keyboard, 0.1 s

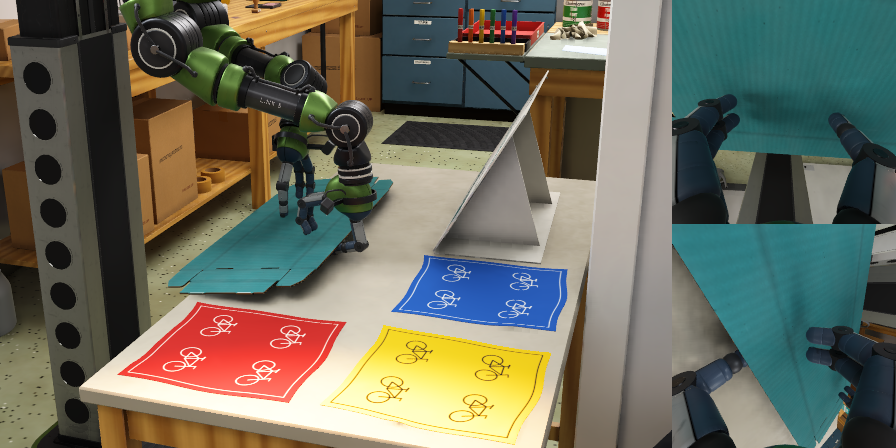R -37 601 1593, -48 84 26, -74 -54 40, 44, tips 0 -32 129, 12 29 130, -12 29 130. L -91 586 1791, 0 100 0, -31 0 -95, 100, tips 0 60 145, 12 -58 146, -12 -58 146. Base. Camera 621, 0 34 94, 100 1 0

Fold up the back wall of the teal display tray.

L> d7 f2 s2
